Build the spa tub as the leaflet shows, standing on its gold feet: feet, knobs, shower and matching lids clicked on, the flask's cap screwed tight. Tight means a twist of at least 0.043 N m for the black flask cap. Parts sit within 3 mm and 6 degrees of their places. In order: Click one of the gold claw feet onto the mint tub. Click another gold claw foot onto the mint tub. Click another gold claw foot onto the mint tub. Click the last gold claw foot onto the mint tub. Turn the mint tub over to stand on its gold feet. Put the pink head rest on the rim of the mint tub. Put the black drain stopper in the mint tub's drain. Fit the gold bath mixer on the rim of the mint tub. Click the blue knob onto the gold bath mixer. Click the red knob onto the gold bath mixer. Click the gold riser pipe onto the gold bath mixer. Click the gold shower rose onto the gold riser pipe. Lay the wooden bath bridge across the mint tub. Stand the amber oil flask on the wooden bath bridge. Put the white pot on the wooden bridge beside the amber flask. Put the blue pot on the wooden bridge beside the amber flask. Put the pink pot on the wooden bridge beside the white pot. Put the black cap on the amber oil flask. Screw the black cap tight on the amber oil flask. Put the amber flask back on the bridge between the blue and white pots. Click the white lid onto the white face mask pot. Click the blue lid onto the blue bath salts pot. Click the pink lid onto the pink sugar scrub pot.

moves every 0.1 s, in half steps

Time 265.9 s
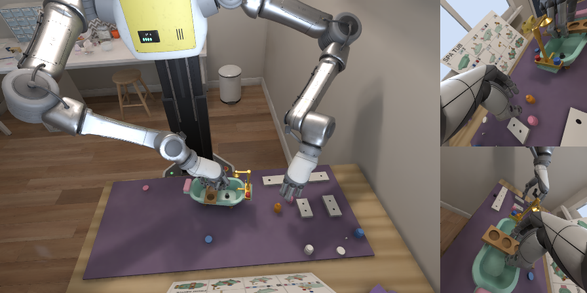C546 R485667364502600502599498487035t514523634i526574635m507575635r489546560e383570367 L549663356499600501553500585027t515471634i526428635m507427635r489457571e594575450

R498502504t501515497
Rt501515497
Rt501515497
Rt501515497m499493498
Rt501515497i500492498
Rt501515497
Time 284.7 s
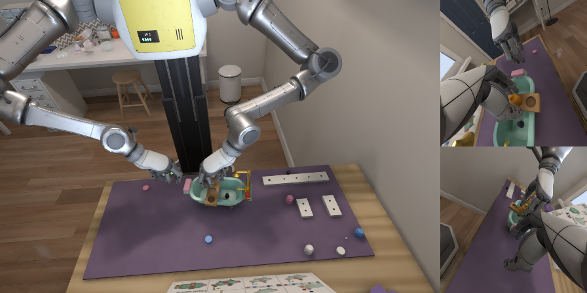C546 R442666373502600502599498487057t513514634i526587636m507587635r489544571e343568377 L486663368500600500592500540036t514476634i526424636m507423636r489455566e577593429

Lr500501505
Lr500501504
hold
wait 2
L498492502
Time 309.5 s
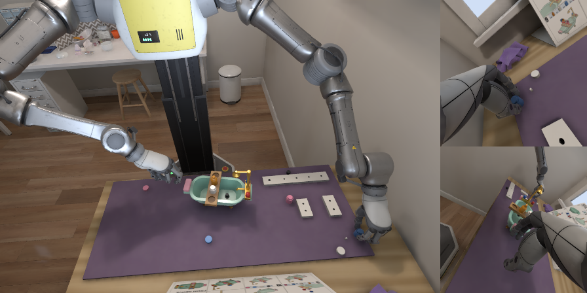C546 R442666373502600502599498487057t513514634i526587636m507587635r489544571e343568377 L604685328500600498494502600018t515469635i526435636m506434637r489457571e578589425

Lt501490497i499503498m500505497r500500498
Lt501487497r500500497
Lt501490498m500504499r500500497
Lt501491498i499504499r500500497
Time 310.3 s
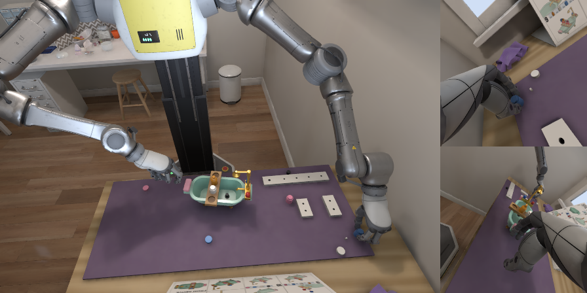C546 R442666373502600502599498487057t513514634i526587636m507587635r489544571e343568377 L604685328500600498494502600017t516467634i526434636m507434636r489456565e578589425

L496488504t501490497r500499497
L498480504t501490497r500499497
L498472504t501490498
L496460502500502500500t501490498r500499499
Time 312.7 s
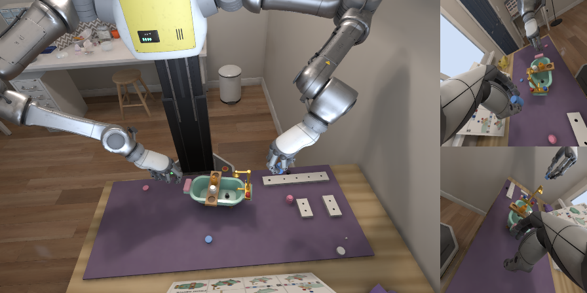C546 R442666373502600502599498487057t513514634i526587636m507587635r489544571e343568377 L534630357498600499592502539017t516467634i526434636m507434636r489453560e596554440

L400496542500538502500
L402502540500538502500
L404506541502538500500
L409512539502538500500
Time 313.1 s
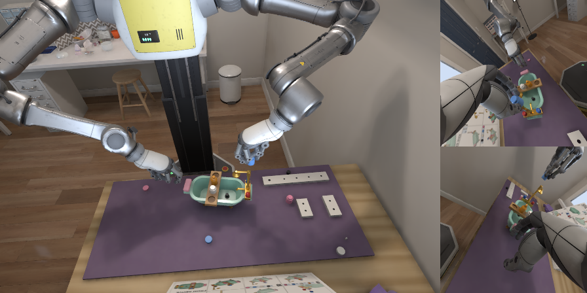C546 R442666373502600502599498487057t513514634i526587636m507587635r489544571e343568377 L514630366498600500599502512017t516467634i526434636m507434636r489453560e593560433

L411520537500536500500
L415526535500536502500
L421532532500538502500
L432540529500538500500
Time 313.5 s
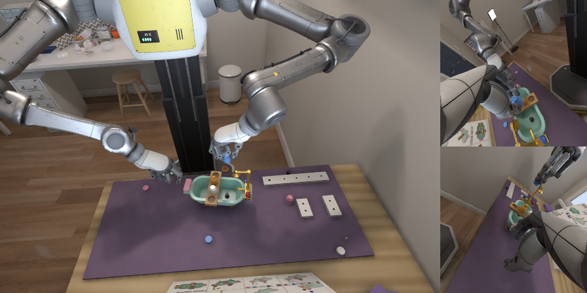C546 R442666373502600502599498487057t513514634i526587636m507587635r489544571e343568377 L496636373498600500599502484017t516467634i526434636m507434636r489453560e586570423

L444550524500536500500
L461558517500534500500
L477560512500530500500e461534467
L487556507500522500500
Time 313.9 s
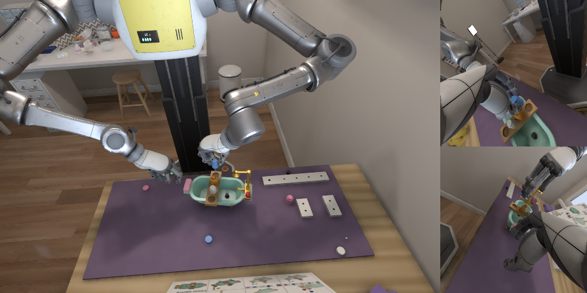C546 R442667373502600502599498487057t513514634i526587636m507587635r489544571e343568377 L487649376498600501591502459017t516467634i526434636m507434636r489453560e577579415

L496548504
L500538502
L500526502
L500516502
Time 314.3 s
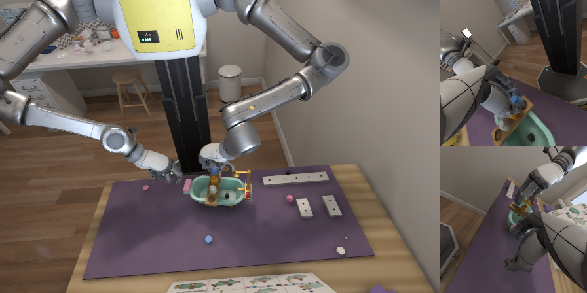C546 R442666373502600502599498487057t513514634i526587636m507587635r489544571e343568377 L486657377498600502589502455017t516467634i526434636m507434636r489453560e574584414

hold
L498502502
hold
hold
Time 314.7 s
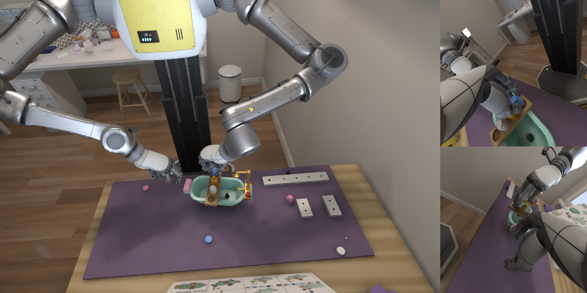C546 R442666373502600502599498487057t513514634i526587636m507587635r489544571e343568377 L486659377498600501590502456017t516467634i526434636m507434636r489453560e574584414

hold
hold
L500498502
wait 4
L502500502
hold
hold
hold
L502504504
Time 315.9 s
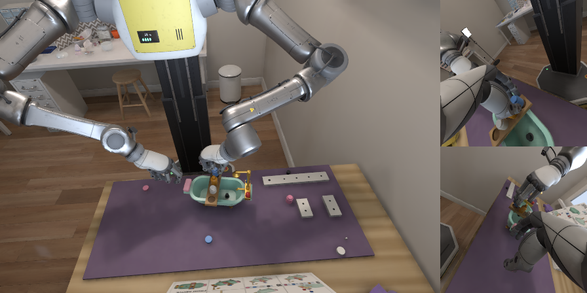C546 R442666373502600502599498487057t513514634i526587636m507587635r489544571e343568377 L487659377498600501590502456017t516467634i526434636m507434636r489453560e574584415

L504510506
L502510504
L500506502
L498502502
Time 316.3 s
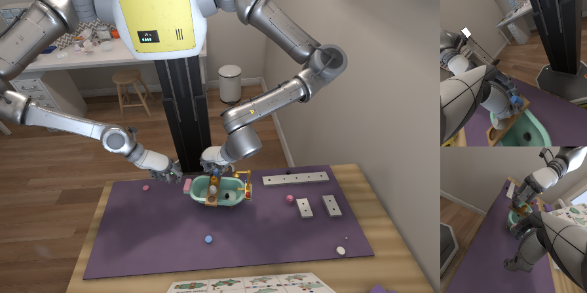C546 R442666373502600502599498487057t513514634i526587636m507587635r489544571e343568377 L487661377498600501590502456017t516467634i526434636m507434636r489453560e574585415

L496500502
L498500502
L502500500
L502500502
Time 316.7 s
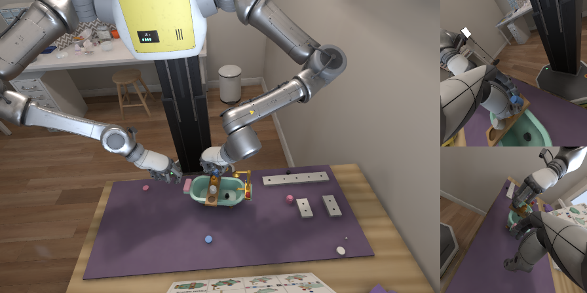C546 R442667373502600502599498487057t513514634i526587636m507587635r489544571e343568377 L487661377498600501590502456017t516467634i526434636m507434636r489453560e573586415

L502500504
L498500506
L496500504
hold
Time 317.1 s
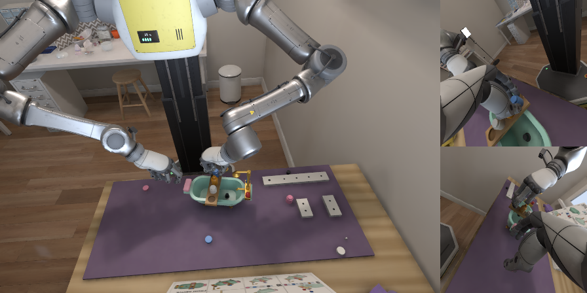C546 R442666373502600502599498487057t513514634i526587636m507587635r489544571e343568377 L487662377498600501590502456017t516467634i526434636m507434636r489453560e573586415

L500500500
hold
hold
hold
L500500502
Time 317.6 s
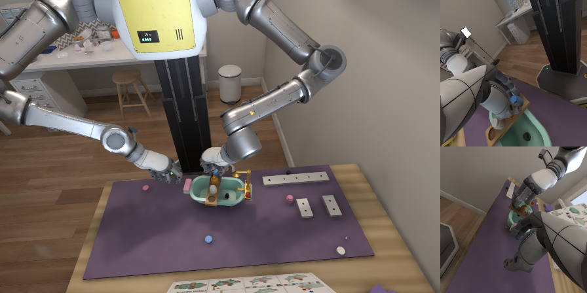C546 R442666373502600502599498487057t513514634i526587636m507587635r489544571e343568377 L487662377498600501590502456017t516467634i526434636m507434636r489453560e573586415

L500504502
hold
L500502502
L500502502
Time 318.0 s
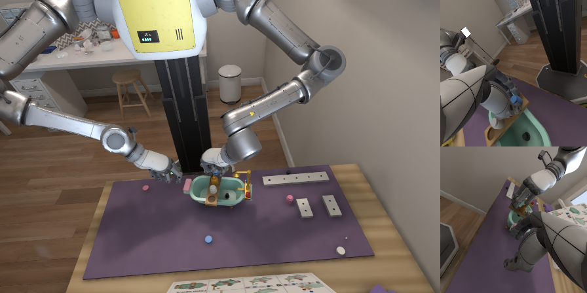C546 R442666373502600502599498487057t513514634i526587636m507587635r489544571e343568377 L487663377498600501590502456017t516467634i526434636m507434636r489453560e573586415

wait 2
Lt501494499i500503499m500503499
L498500502t500499500i500500501m500501500
Lt500501500i500499500m500499500
L500500502
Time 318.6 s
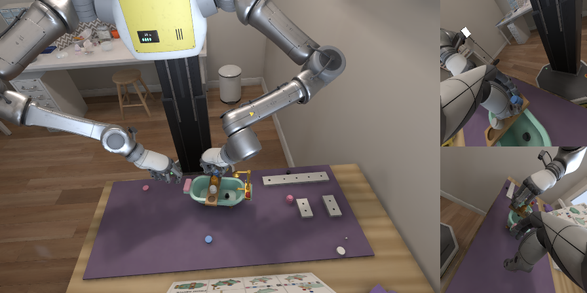C546 R442667373502600502599498487057t513514634i526587636m507587635r489544571e343568377 L487663377498600501590502456019t515468635i526434636m507433636r489453560e573586415

Lt500501500i500499500m500499500
L500496502i500498500m500498500
L500486504t499505500i500494500m500494500r500500501
L500472504t499508499i500491499m500490499r500502505
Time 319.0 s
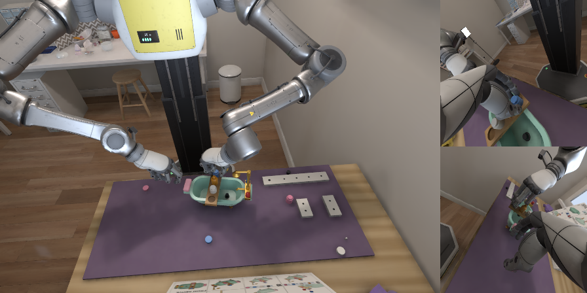C546 R442667373502600502599498487057t513514634i526587636m507587635r489544571e343568377 L487662377498600501590502456023t515470635i526431636m507430636r489453560e573586415

L500454502t499506499m500492499
L500436502498498500500t500502500m500496500r500501506
L506418500500488500500r500501506
L518410497500474500500r500501505
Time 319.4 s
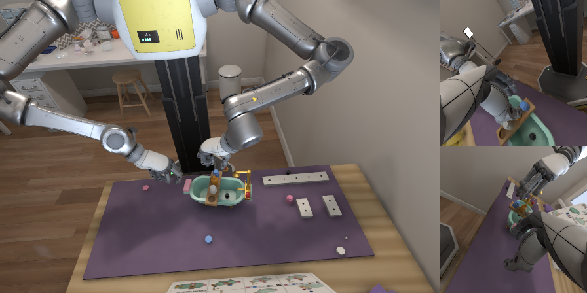C546 R442667373502600502599498487057t513514634i526587636m507587635r489544571e343568377 L488649377498600501591502459036t514475634i526424635m507423636r489455567e578579416

L539410493500466500500r500501504
L561420489502462500500r500501502e553430542
L580438484502460502500
L592458479500460502500
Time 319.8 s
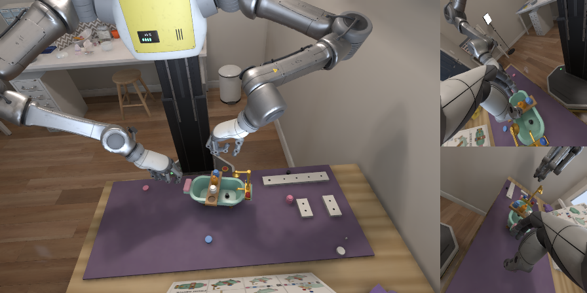C546 R442666373502600502599498487057t513514634i526587636m507587635r489544571e343568377 L498633375498600500598502482036t514475634i526423635m507423636r489456571e589565426

L602482476500462500500
L608500477502462500500
L606518476502462500500
L604530478500462498500
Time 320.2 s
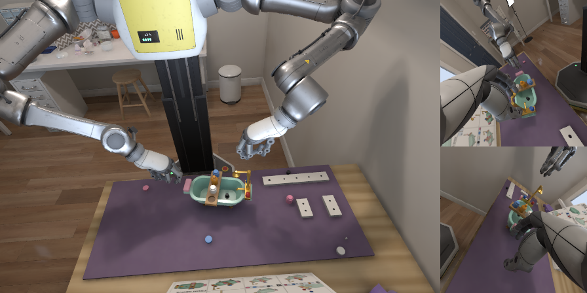C546 R442666373502600502599498487057t513514634i526587636m507587635r489544571e343568377 L523631369497600500599503514036t514475634i526423635m507423636r489457571e596556439

L598544480498464498500
L592552481498464498500
L584566483500464498500e501516514
L574578484500464498500e497528508
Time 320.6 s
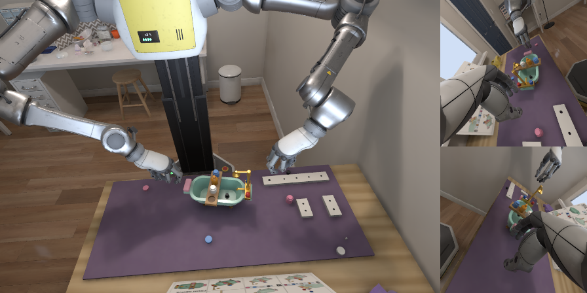C546 R442666373502600502599498487057t513514634i526587636m507587635r489544571e343568377 L543643364497600500591502540036t514475634i526423635m507423636r489457571e598557446

L559590487498464498500e494542506
L547596492498464498500
L528594496498468498500
L514590501498474498500
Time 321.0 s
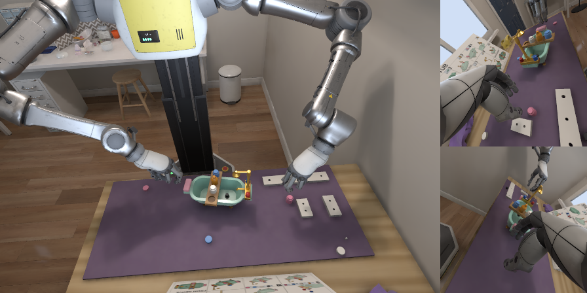C546 R442666373502600502599498487057t513514634i526587636m507587635r489544571e343568377 L554663361498600500578502563036t514475634i526423635m507423636r489457571e596566447

L504572502498484498500
L498554502498492500500
L496534502
L496522504
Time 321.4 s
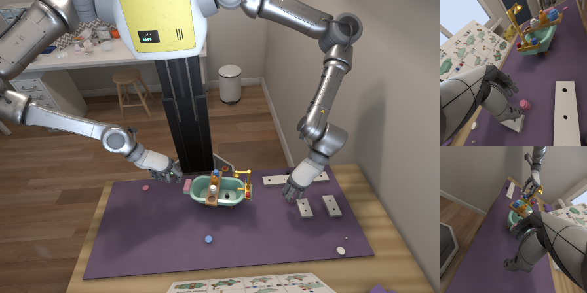C546 R442666373502600502599498487057t513514634i526587636m507587635r489544571e343568377 L555676361497600499573503569036t514475634i526423635m507423636r489457571e593575447

L498510504
L496504502
hold
hold
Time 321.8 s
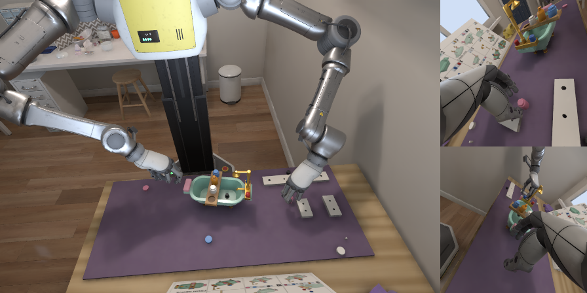C546 R442666373502600502599498487057t513514634i526587636m507587635r489544571e343568377 L555678361498600499573502568036t514475634i526423635m507423636r489457571e593576447

hold
hold
hold
L496496502
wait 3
